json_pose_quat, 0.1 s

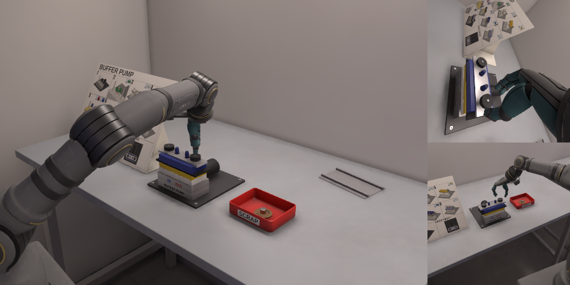R 581 94 1004, 0 1 -100, 59 81 1, 42, tips 12 12 104, 18 67 105, 3 66 105. Base. Camera -79 -747 1459, 60 70 -38, 76 -65 0
{"arm": {"position": [0.581, 0.094, 1.004], "rotation": [0.001, 0.312, 0.950, 0.003], "gripper": 0.042, "thumb": [0.012, 0.012, 0.104], "index": [0.018, 0.067, 0.105], "middle": [0.003, 0.066, 0.105]}, "base": [0.000, 0.000, 0.000]}

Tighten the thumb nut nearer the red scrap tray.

{"arm": {"position": [0.582, 0.094, 0.979], "rotation": [0.000, 0.298, 0.955, 0.003], "thumb": [0.012, 0.011, 0.104]}}
